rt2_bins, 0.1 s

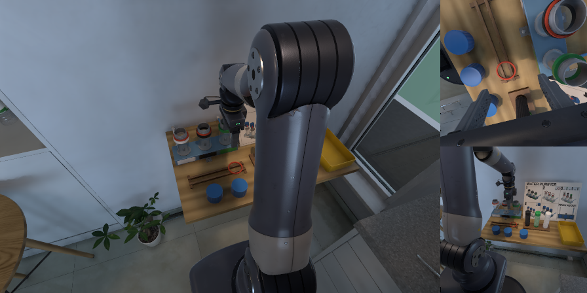R 487 -53 181, 1 1 -100, 100 -1 1, 74. Base. Head -17 50. Camera 15 130 719, 62 -19 -76, -30 -95 0

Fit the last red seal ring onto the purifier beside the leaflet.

0 122 124 115 128 128 128 83 128 128 128 128 128
